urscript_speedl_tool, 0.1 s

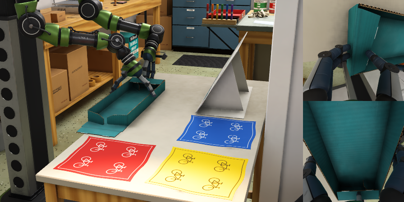R -88 587 1733, 0 100 0, -95 0 33, 126, tips 0 -96 132, 12 94 134, -12 93 134. L -27 575 1923, -10 95 -30, -31 -32 -89, 36, tips 0 39 146, 12 -15 147, -12 -14 145. Base. Camera 621, 0 34 94, 100 1 0

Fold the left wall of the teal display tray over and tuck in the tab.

speedl(in_tool([0.000, 0.000, 0.000, 0.00, 0.00, 0.00]), a=5) # right
rq_move(0) # right
set_thumb([0.000, 0.000, 0.000]) # right
set_index([0.000, 0.000, 0.000]) # right
set_middle([0.000, 0.000, 0.000]) # right
speedl(in_tool([0.001, 0.003, -0.011, -0.06, 0.01, -0.02]), a=5) # left
rq_move(211) # left
set_thumb([0.000, 0.000, 0.000]) # left
set_index([0.000, 0.000, 0.000]) # left
set_middle([0.000, 0.000, 0.000]) # left
set_base([0.000, 0.000, 0.00])
